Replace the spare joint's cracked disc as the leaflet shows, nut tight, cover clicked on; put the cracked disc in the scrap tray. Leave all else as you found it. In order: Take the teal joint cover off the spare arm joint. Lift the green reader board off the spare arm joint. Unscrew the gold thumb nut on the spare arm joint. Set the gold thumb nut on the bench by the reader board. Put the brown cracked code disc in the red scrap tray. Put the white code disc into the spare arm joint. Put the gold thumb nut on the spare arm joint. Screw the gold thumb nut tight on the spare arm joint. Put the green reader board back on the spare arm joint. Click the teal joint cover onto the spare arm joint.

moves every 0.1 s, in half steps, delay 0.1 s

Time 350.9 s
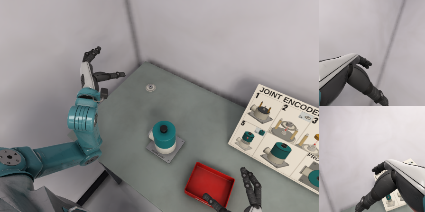C554 R532643288461517591582463542096t515488623i521606624m504606625e511678172 L449618381554528579568540439096t515512623i521394624m504394625e416684333

hold
R500494500 L500494500
R498482499e497484501 L498482499e498484499
R498468499e496468499 L498468499e492466494
R498454499e494456501 L497454498e492454494
R498446499e498454503 L498446499e499448497
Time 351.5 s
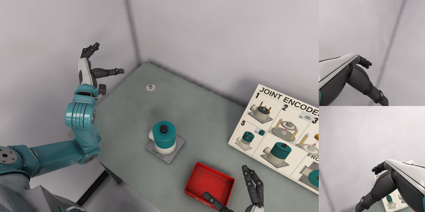C554 R532638287461517591582462542096t515488623i521606624m504606625e511674173 L449613381554528579568540439096t515512623i521394624m504394625e416680333

R500446500e501452503 L502446501e503448499
R502454501e499454502 L502454501e497454498
R502458501e497456501 L500458500e493456495
R500458500e497456501 L500458500e493458495
R500460500e496458499 L500460500e493458495
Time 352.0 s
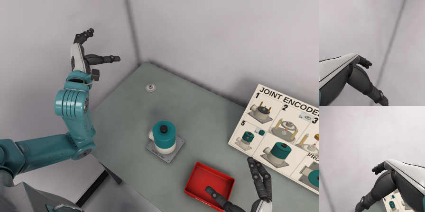C554 R532624288461517591582463542096t515488623i521606624m504606625e510662173 L449600381554528579568540439096t515512623i521394624m504394625e416667332

R500460500e496458499 L500460500e493458495
R500464500e496456499 L502464501e490460493
R502474501e493458495 L502472501e484466491
R502488501
hold
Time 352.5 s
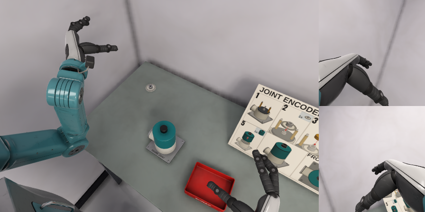C554 R532615288461518591582463542096t515488623i521606624m504606625e509650173 L449591381554528579568540439096t515512623i521394624m504394625e413656330

hold
hold
hold
hold
B507502500
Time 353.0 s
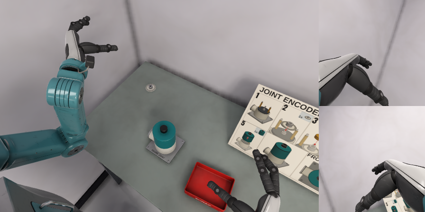C554 R532615288461518591582463542096t515488623i521606624m504606625e509650173 L449591381554528579568540439096t515512623i521394624m504394625e413656330

B520506500
B535510500
B545513501
B548514501
B543512500
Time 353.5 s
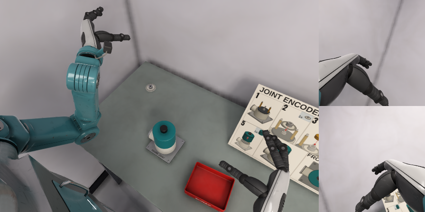C554 R542616302461518590582463543096t515488623i521606624m504606625e517650184 L459591395554528579568540439096t515512623i521394624m504394625e421656341

B532509500
B515504500
hold
hold
hold
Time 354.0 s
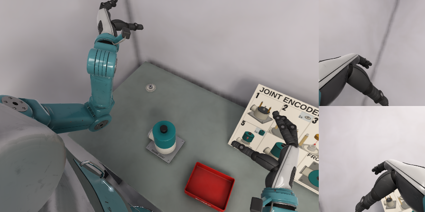C554 R549615311461517590582463543096t515488623i521606624m504606625e526650196 L466591404554528579568540439096t515512623i521394624m504394625e430656353

hold
hold
hold
hold
hold
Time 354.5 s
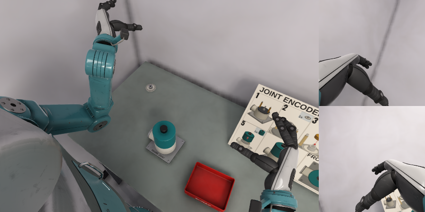C554 R549615311461517590582463543096t515488623i521606624m504606625e526650196 L466591404554528579568540439096t515512623i521394624m504394625e429656353

hold
hold
hold
Li501500500m501500500
Li502500500m502500500
Li502500500
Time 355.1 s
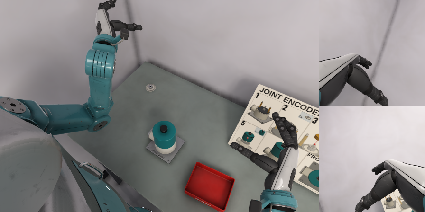C554 R549615311461517590582463543096t515488623i521606624m504606625e526650196 L466591404554528579568540439096t515512623i522395624m505394625e430656353

hold
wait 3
R490516508497498501500 L514502519t500497501i501507501m500504500
R477534516493496500500 L529506539t500491501i500512501m500509500
R465554527489496502500 L541524553500502500500t500489501i500514501m500512500
R456568533484494501500 L546544553497506501500t500488500i500512500m500512500
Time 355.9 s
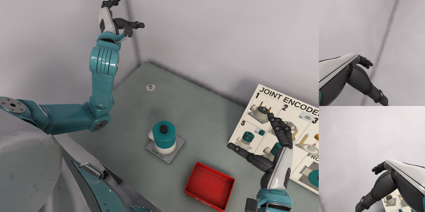C554 R547619312460520589582464545096t515488623i521606624m504606625e525651197 L469591408554528579568540439094t515509624i524402625m506398625e430655354

R449578535483492503500 L533568537491516503500t500489500i500511500m500512500e464520492
R449580535483492503500 L518586512484526506500t500488500i500511500m500512500e444532486
R446580536482492502500 L504598491482528505500t500487500i500511500m500512500e429540473
R448580537482492502500 L496602478482528505500t500488500i500512500m500512500
R448578537482492502500 L492604473482526505500t500489500i500505500m500512500
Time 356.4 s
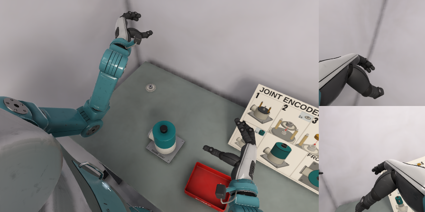C554 R533639321454532583579473555096t515488623i521606624m504606625e519658203 L476611415565537567556535425056t515490624i524421626m506417625e419662350

R448580537482492502500 L492604473485526504500t500492500i500505500m500505500e412530454
R448580537483492503500 L492604473485526504500t500498500m501504500e409522459
R448580537482494502500 L492606473484526506500i500501500m501500500e411512463
R450580538482494502500 L494606474484526506500t500495499i500504499m500505499e416504464
R448578540482492502500 L494606474484526506500t500498500i500501500m500501500e419498469
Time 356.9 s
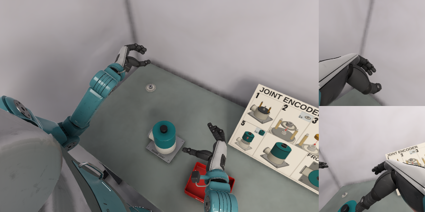C554 R519661331447543573576484564096t515488623i521606624m504606625e512664211 L475639406576549543535525410037t515480625i524429626m507428625e396669338

R448574540482492502500 L494606474482526505500t500495499i500503499m500503499e425492475
R450568541482492502500 L495604472482526505500t500501500i500498500m500499500e429486483
R450562541484492501500 L494604474485526504500t500501500e435482492
R454556539487494501500 L494606474485526504500e444480500
R465540534490496500500 L494602474484524506500e453480509
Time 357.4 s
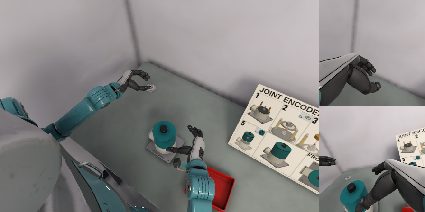C554 R505681341441553561571496571096t515488623i521606624m504606625e506667223 L474668398581556516511512401032t515477624i524430625m506430625e377667332

R476524525 L494592477485522504500e464478517
R487512513497500501500 L495572482488518504500e475482519
L496548488493512503500e484488516
L500524493496506502500
L499508497
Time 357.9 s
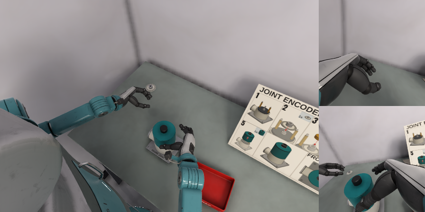C554 R499687346440555558569500572096t515488623i521606624m504606625e502668229 L473689392580560495493501400033t515477624i524429625m506429625e368662335

hold
hold
R489514512
R479526524
R474526528
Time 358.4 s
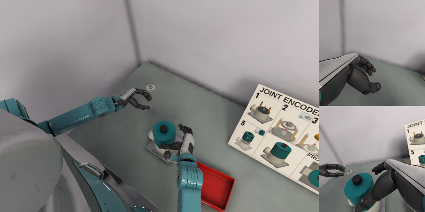C554 R498689348440555558569500572096t515488623i521606624m504606625e501668229 L473690391580560494492500400033t515477624i524429625m506429625e368662336

R477524523
R479520520
R481516516
R488510511
hold
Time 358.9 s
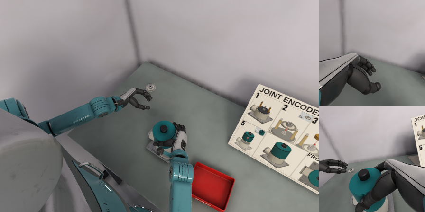C554 R492695353440555558569500572096t515487623i521606624m504606625e497669235 L473690391580560494492500400033t515477624i524429625m506429625e368662336

hold
Rm500497500
Rm500495500
Rm500495500
Rm500495500
Rm500495500
Rm500495500
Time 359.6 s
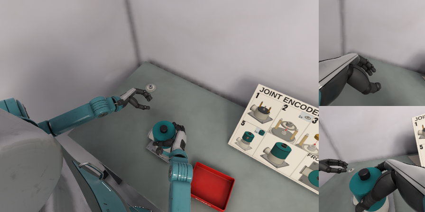C554 R492695353440555558569500572096t515487623i521606624m504601625e496669236 L473690391580560494492500400033t515477624i524429625m506429625e368662336

Rm500495500
Rt500502500i500499500m500499500
Rt500519504i500488503m500495500
Rt501537504i499477505m500488500
R500498500t502548501i499470504m500482499
R502492501
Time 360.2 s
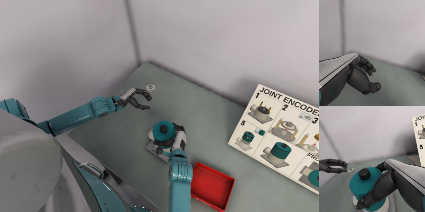C554 R492695353440555558570500572091t515493624i521602626m504596625e496669236 L473690391580560494492500400033t515477624i524429625m506429625e368662336

R499484502
R499474502 L500500500
R501470498t503546500
R500456500
R502438501
